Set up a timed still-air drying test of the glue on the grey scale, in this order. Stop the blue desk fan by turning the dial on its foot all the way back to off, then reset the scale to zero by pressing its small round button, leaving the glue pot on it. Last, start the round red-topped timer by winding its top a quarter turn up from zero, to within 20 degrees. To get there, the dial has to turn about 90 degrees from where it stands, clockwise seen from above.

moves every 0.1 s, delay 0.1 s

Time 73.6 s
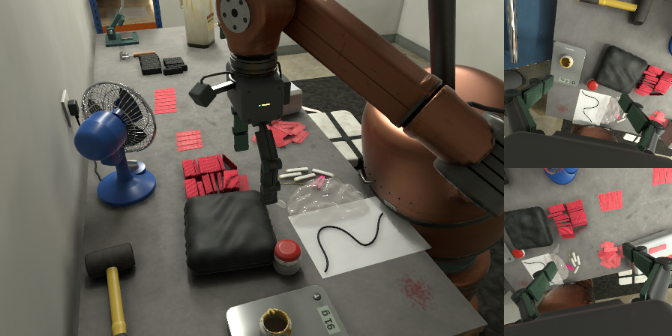C537 R482590501500600500471500596138e531565561 L496599376500600500471500596138e571573347

R501501500 L501501500
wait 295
R496506499499501503495
R491514497498501507482
R481528494496502514500
R473540491494503520473e500523528
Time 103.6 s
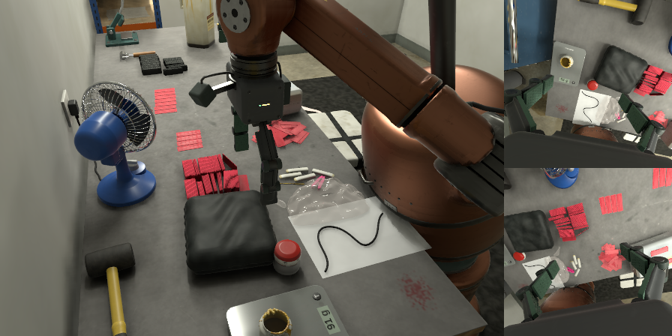C537 R479594500493600498473500596124e531566564 L496599376500600500471500596138e571573347

R467549488493505525500e497532532
R463554487492505528475
R462556486492505529500
R462556485493504529476
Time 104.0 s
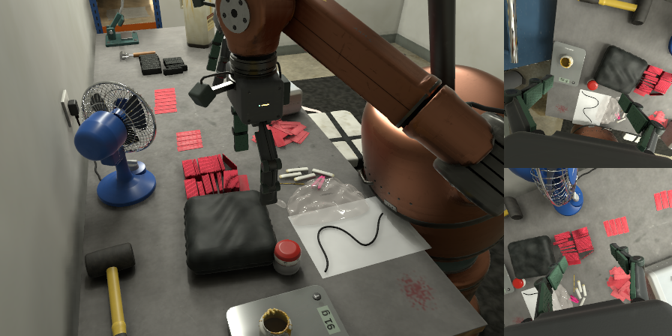C537 R467611496464593493478499598091e531576574 L496599376500600500471500596138e571573347

R463556485493504528500
R463557485494504527474
R463557485494504527500e494513504 L500501500
R463556485495503526476e489509495
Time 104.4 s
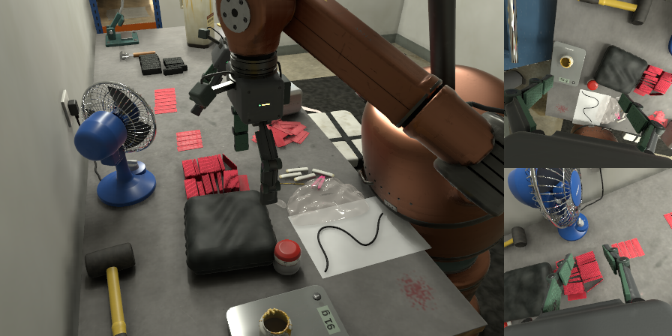C537 R454630492436577491484499599060e530583578 L496599376500600500471500596138e571573347

R462555485495503526500
R461554485496503525478
R460552485496503524500
R461547486496502522487
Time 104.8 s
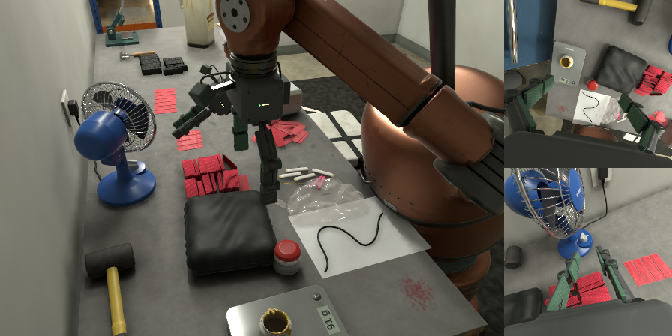C537 R441648487417555491489499599032e522586572 L496599376500600500471500596138e571573347

R468535488497501517500
R477525491498501512500
R487513495
hold
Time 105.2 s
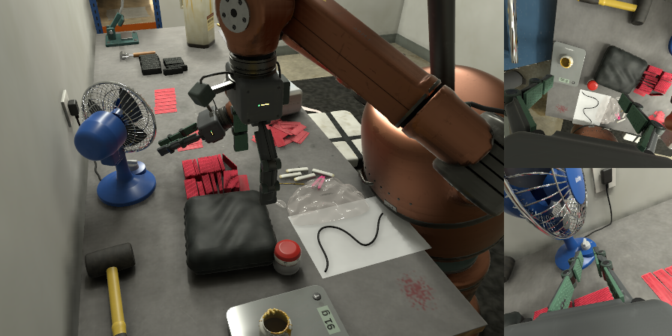C537 R432658484409541491490500600026e514592565 L496599376500600500471500596138e571573347

hold
R500501500500500501500
hold
hold
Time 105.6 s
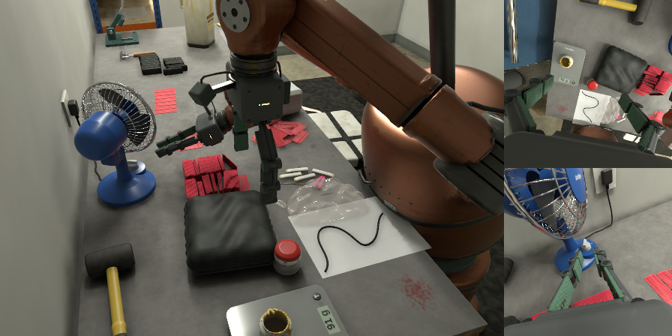C537 R431658484409540491490500600026e513592564 L496599376500600500471500596138e571573347

hold
R501500500
hold
hold
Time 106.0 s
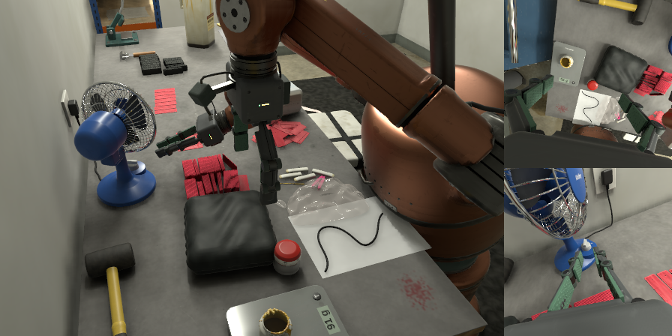C537 R431658484409539491490500600026e513592564 L496599376500600500471500596138e571573347

hold
hold
hold
hold
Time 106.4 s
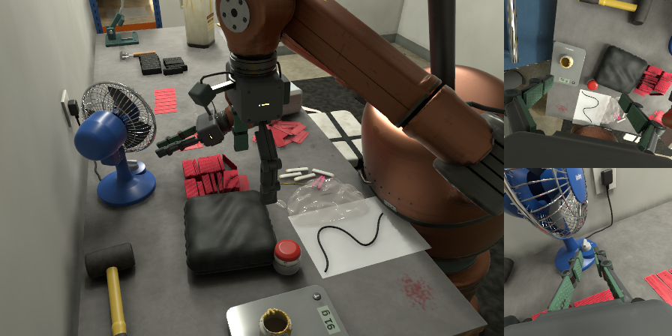C537 R431658484409539491490500600026e513592564 L496599376500600500471500596138e571573347

hold
hold
hold
hold
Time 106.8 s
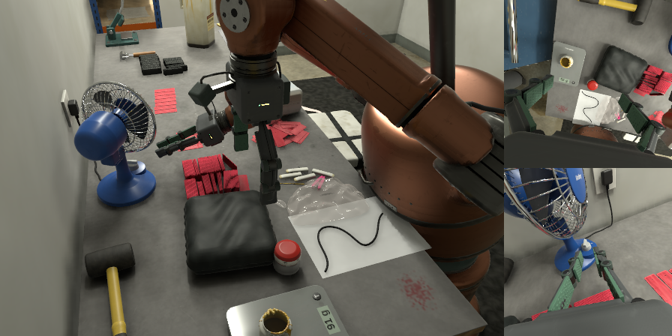C537 R431658484409539491490500600026e513592564 L496599376500600500471500596138e571573347

hold
hold
hold
hold
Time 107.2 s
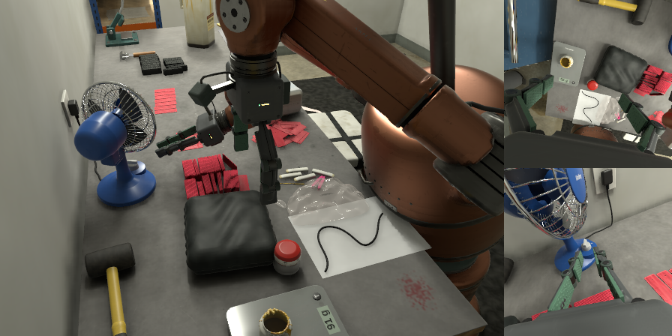C537 R431658484409539491490500600026e513592564 L496599376500600500471500596138e571573347

hold
hold
hold
hold
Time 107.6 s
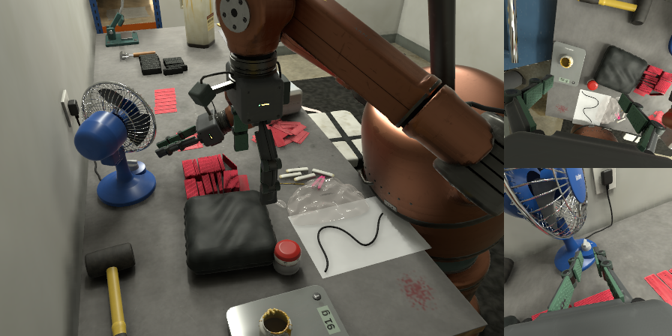C537 R431658484409539491490500600026e513592564 L496599376500600500471500596138e571573347

hold
hold
hold
hold
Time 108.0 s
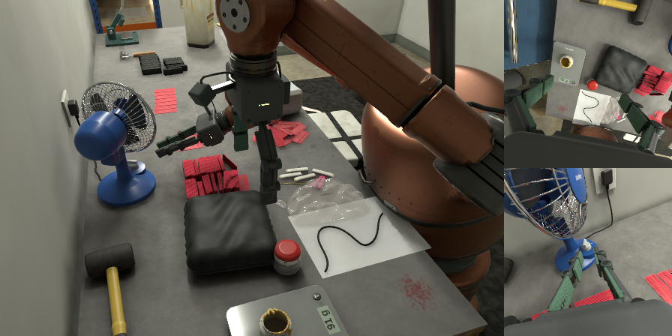C537 R431658484409539491490500600026e513592564 L496599376500600500471500596138e571573347

hold
hold
hold
hold
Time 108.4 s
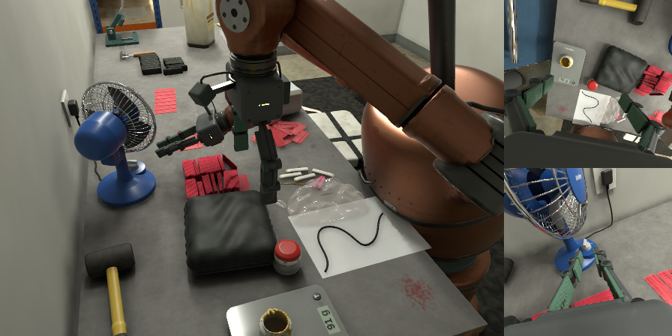C537 R431658484409539491490500600026e513592564 L496599376500600500471500596138e571573347

hold
hold
hold
hold
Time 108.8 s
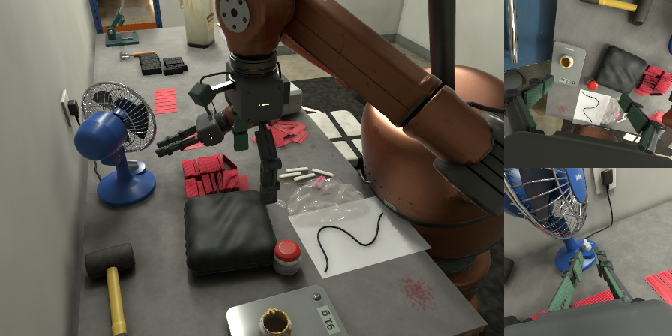C537 R431658484409539491490500600026e513592564 L496599376500600500471500596138e571573347

hold
hold
hold
hold
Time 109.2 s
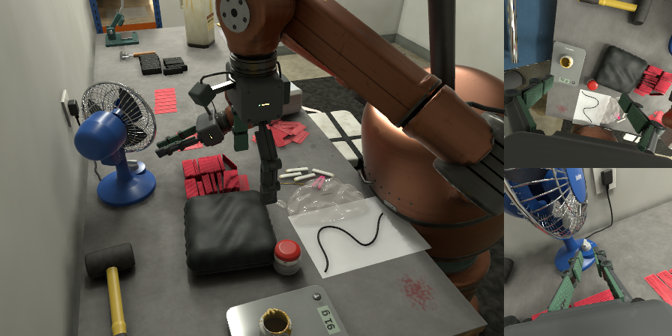C537 R431658484409539491490500600026e513592564 L496599376500600500471500596138e571573347

hold
hold
hold
hold
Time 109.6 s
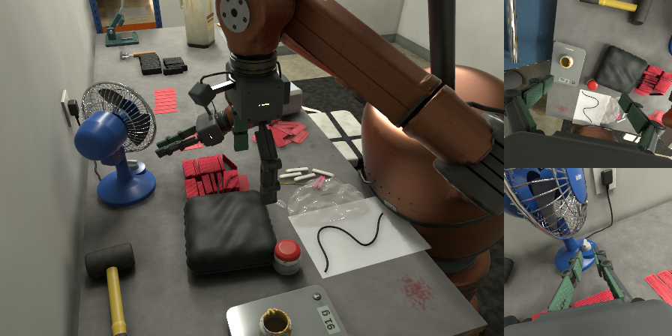C537 R431658484409539491490500600026e513592564 L496599376500600500471500596138e571573347

hold
hold
hold
hold
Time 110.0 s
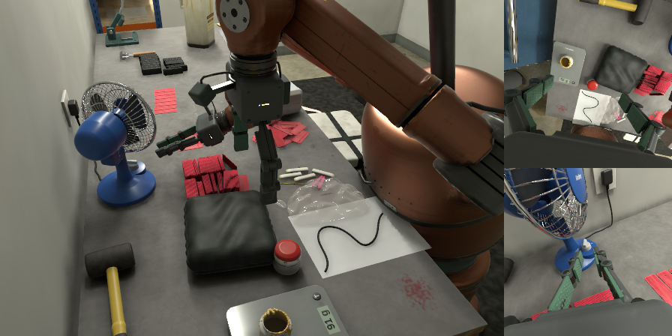C537 R431658484409539491490500600026e513592564 L496599376500600500471500596138e571573347

hold
hold
hold
hold
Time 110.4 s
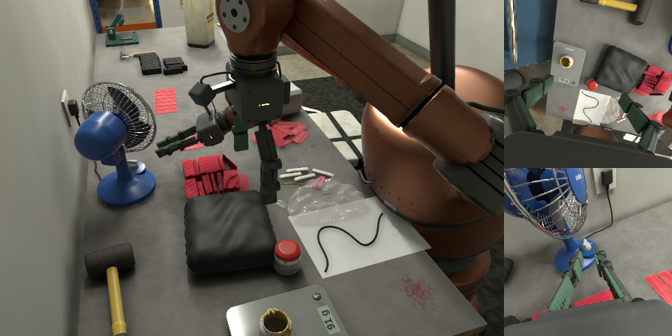C537 R431658484409539491490500600026e513592564 L496599376500600500471500596138e571573347

hold
hold
hold
hold
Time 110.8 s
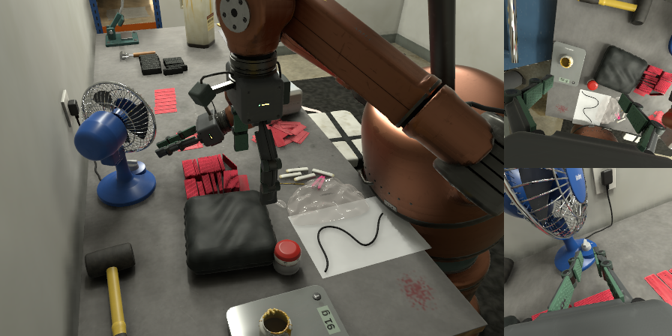C537 R431658484409539491490500600026e513592564 L496599376500600500471500596138e571573347

hold
hold
hold
hold
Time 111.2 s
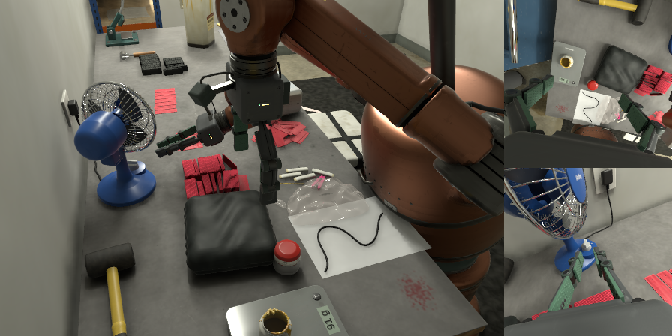C537 R431658484409539491490500600026e513592564 L496599376500600500471500596138e571573347

hold
hold
hold
hold
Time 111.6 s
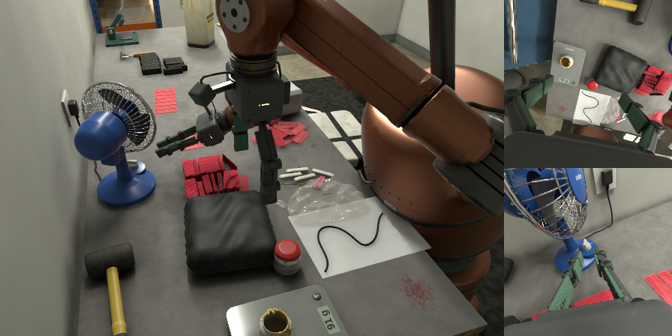C537 R431658484409539491490500600026e513592564 L496599376500600500471500596138e571573347

R496502499
R490504497
R479507494e493501489
R470509492e490502484
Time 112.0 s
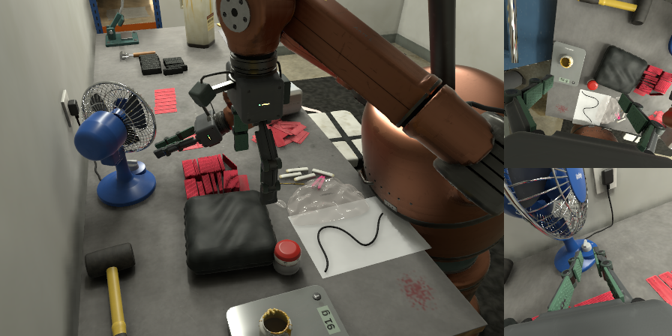C537 R428659483409539491490500600026e512593562 L496599376500600500471500596138e571573347

R465511492
R465511492
R468509494
R473507496
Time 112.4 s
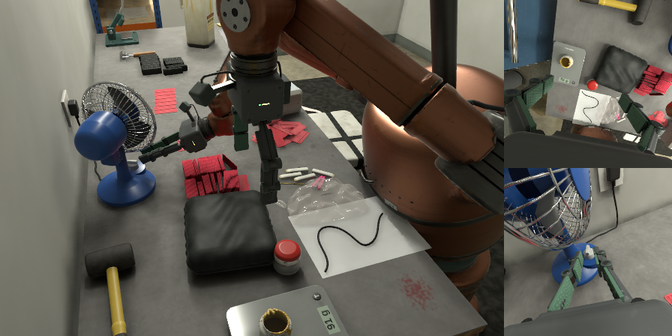C537 R418662481409540492491500600026e509594558 L496599376500600500471500596138e571573347

R479505497
R485503499
R490503499
hold
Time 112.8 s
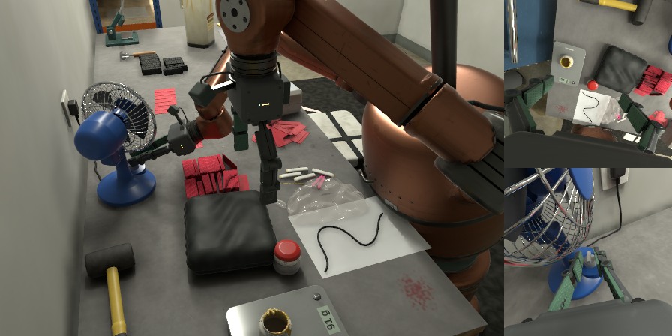C537 R410664480409540491491500600026e506596554 L496599376500600500471500596138e571573347

hold
R501500500500500500490
hold
hold
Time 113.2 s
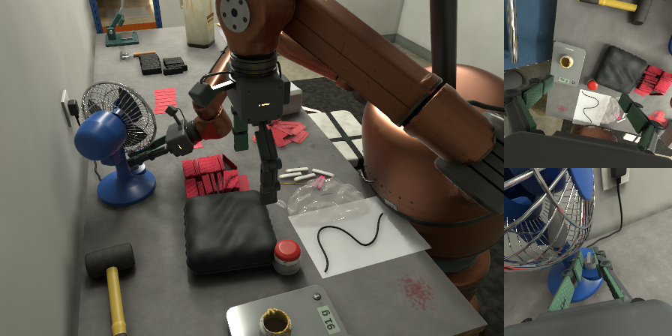C537 R410664480409540491490500600019e506596554 L496599376500600500471500596138e571573347

hold
R500500500500500500491
hold
hold
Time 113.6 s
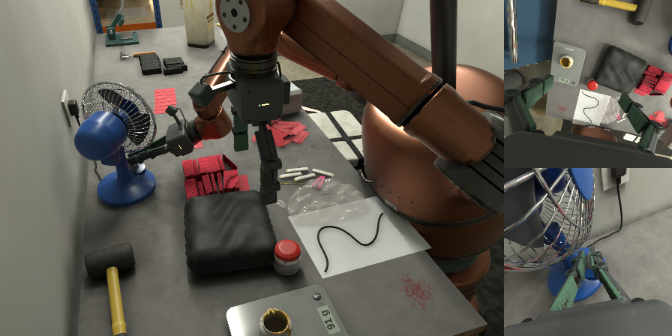C537 R410664480409540491491500600009e506596554 L496599376500600500471500596138e571573347

hold
R500500500500499500500
R500500500500496500497
R500500501500491500500
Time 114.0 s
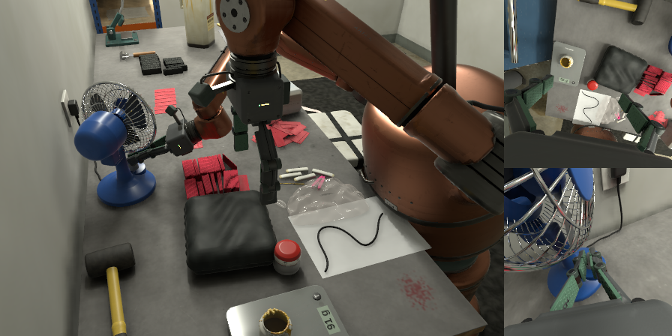C537 R410664480409540490489500599009e506596554 L496599376500600500471500596138e571573347

R500500502500485500500
R500501502500480500500
R499501503501477499500e516495526
R499501502501477497500
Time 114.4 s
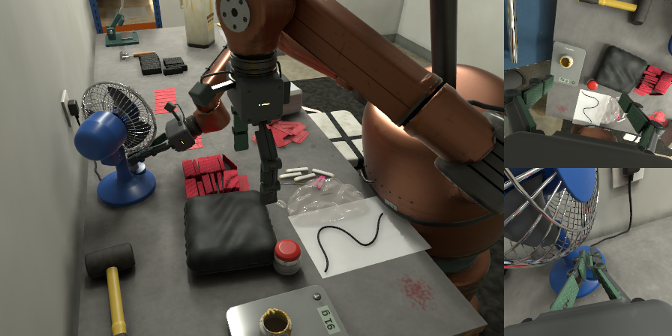C537 R410664480413540471469500595009e511596563 L496599376500600500471500596138e571573347

R499501502502477496500
R499502501502477496500
R499502501502477497500
R498501501503478498504
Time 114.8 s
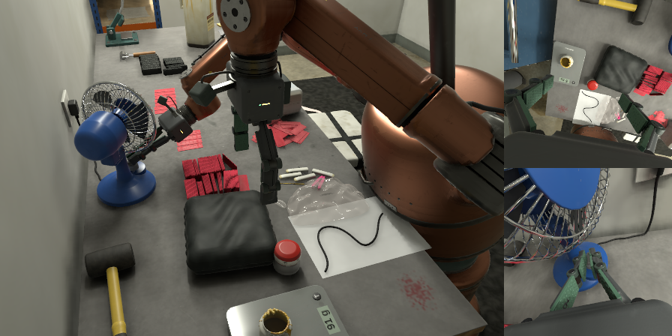C537 R409664481427544449443501582009e514588562 L496598376500600500471500596138e571573347

R498500501503478498500e497470462
R497500501504478498500e494487472
R497500500504478498500
R497500500504478498500
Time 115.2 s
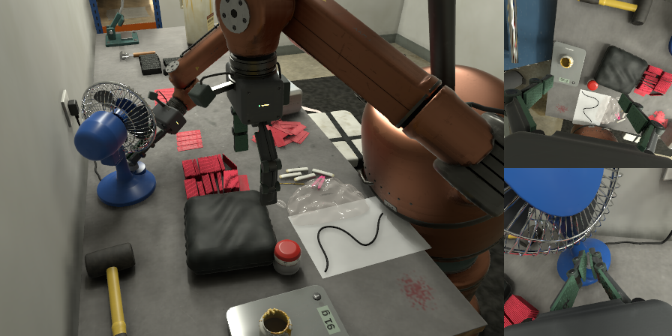C537 R409664481445548432423501563009e512582551 L496599376500600500471500596138e571573347

R497500500504478499500
R497500500504478499500
R497500499504478500500
R497500499504478500500
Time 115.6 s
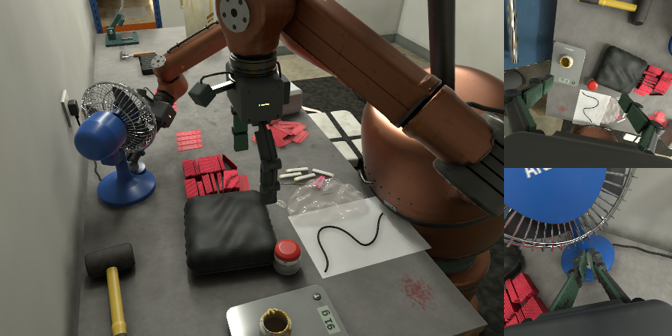C537 R408663482464552423410501543009e508585547 L496599376500600500471500596138e571573347

R497500499503481500500
R498500499503485500500
R498500499502491501500
hold
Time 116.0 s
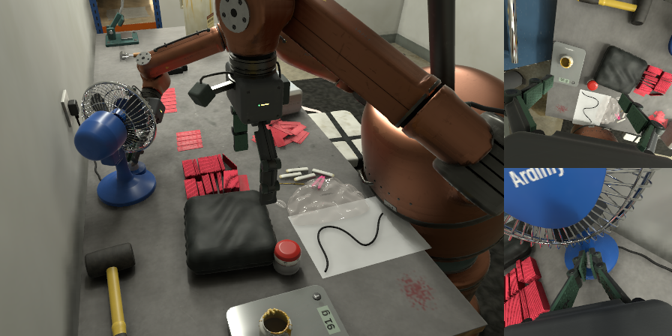C537 R408663482483556419402501521009e501596539 L496599376500600500471500596138e571573347

R499500499500499501500
hold
hold
hold
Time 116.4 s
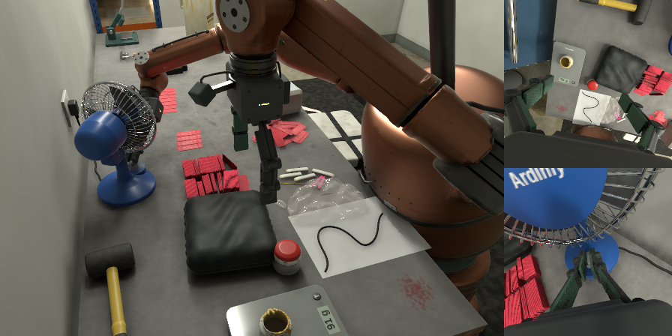C537 R408663482484556419402500520009e501597538 L496599376500600500471500596138e571573347

hold
hold
hold
hold
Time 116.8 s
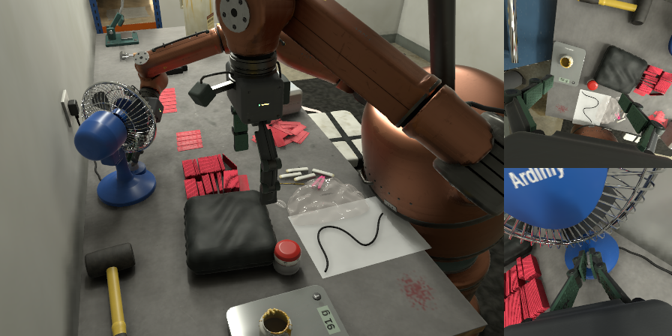C537 R408663482484556419402500520009e501597538 L496599376500600500471500596138e571573347

hold
hold
hold
hold
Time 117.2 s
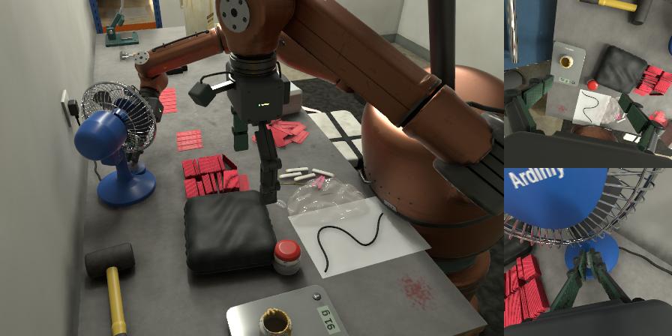C537 R408663482484556419402500520009e501597538 L496599376500600500471500596138e571573347

hold
hold
hold
hold
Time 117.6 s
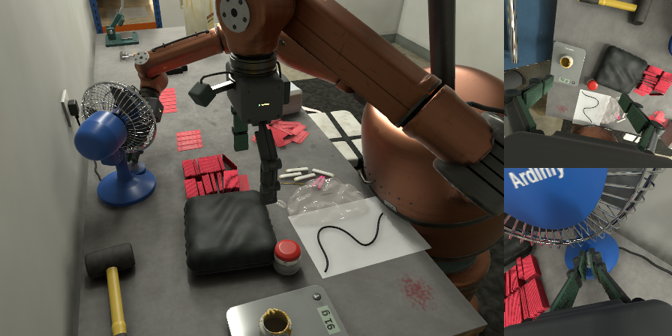C537 R408663482484556419402500520009e501597538 L496599376500600500471500596138e571573347

hold
hold
hold
hold
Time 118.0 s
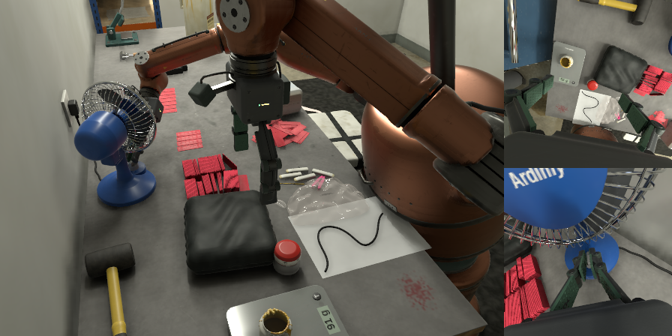C537 R408663482484556419402500520009e501597538 L496599376500600500471500596138e571573347

hold
hold
hold
hold
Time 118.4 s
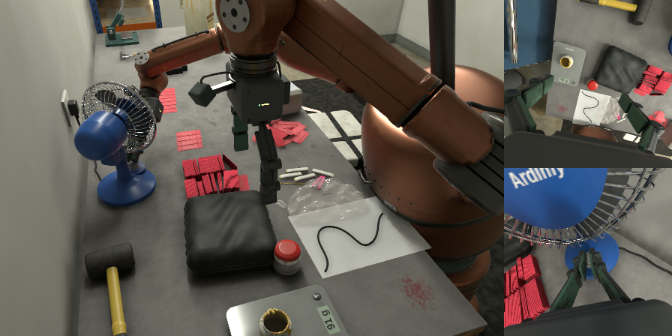C537 R408663482484556419402500520009e501597538 L496599376500600500471500596138e571573347

hold
R499500499500500501517 L504506499500500500493e506498497
R499500500 L507513498500501500478e512495494
R500499505 L514523496e522493488
R503497513 L519530495500502500469e527497482
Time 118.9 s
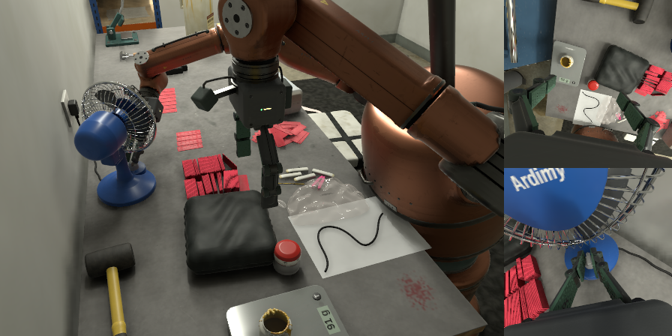C537 R407663482483556419402500520023e501597538 L498602375500600500472500596123e574572345

R506491527 L523536495500502500500e528504477
R508484538 L524538496501503500470e526509476
R510476547 L525538497
R511470549 L525538498501502500473
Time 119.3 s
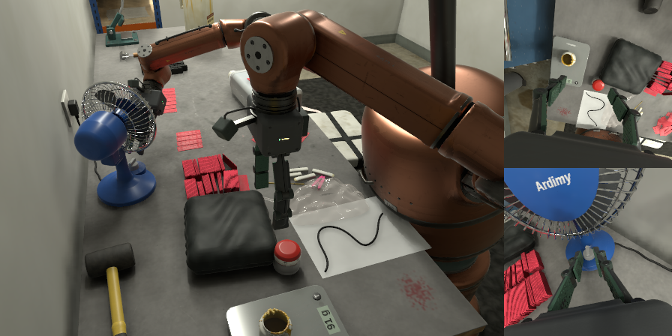C537 R410658493483556419402499520026e504593545 L505614374500600500475500597087e583574337

R512465548 L525538498500502500500
R511466543 L525538498500503500476
R509473534 L525538498500503500500
R506482523 L525538499500503500474
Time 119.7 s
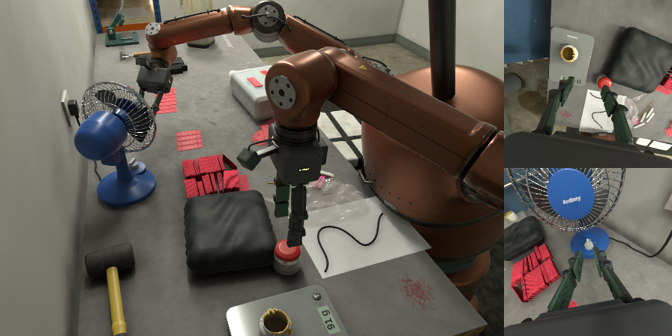C537 R413647508483556419402499520026e509588553 L514627373500600500477500597056e590579330

R504490512 L525538499
R502496505 L525538499501503500475
L524538498e520511488
L523539498501503500476
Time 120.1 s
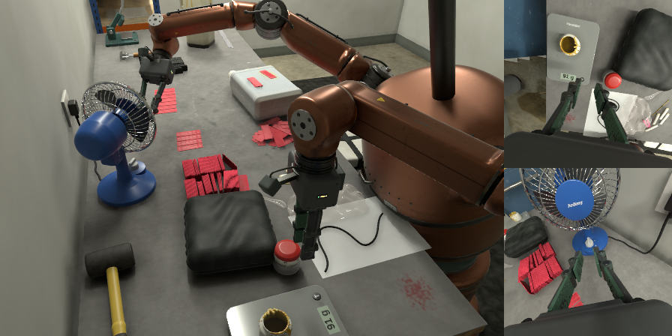C537 R414645511483556419402500520026e510588555 L521638373499600500480500598028e596583326

L522539498500503499500
L520539497500503499484
L515533497
L511526497
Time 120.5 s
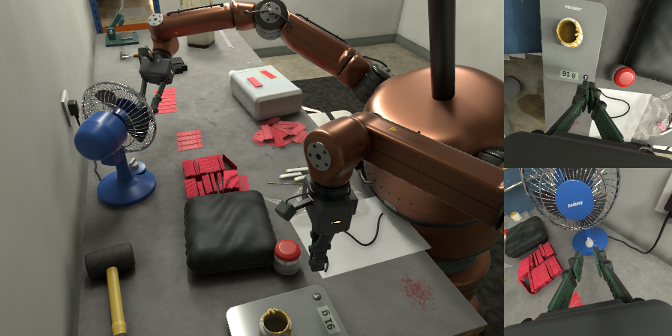C537 R414644511483556419402500520026e510588555 L528651372500600500483500599000e602587322

L506515498500501500500
hold
hold
hold
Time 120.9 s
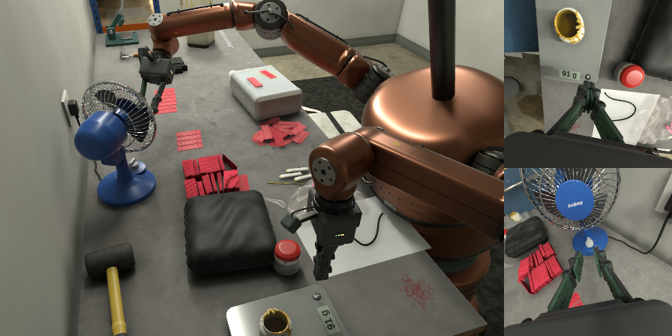C537 R414644511483556419402500520026e510588555 L530656371500600500484500599000e604590320

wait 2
L500506500
L500513500
L501526500
L501534500
L501536501e498507497
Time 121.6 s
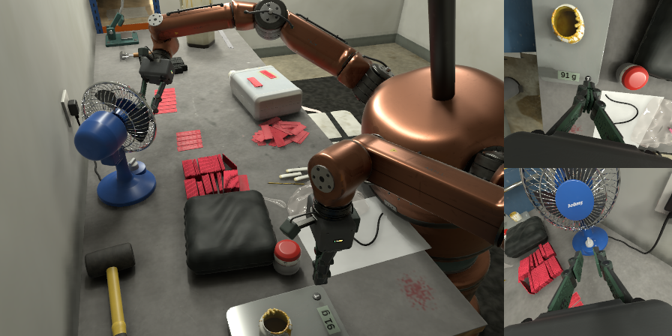C537 R414645511483556419402500520026e510588555 L530663371501600500484500599000e603592320

L500531501e498505498
L500523501
L500517500
L500513500
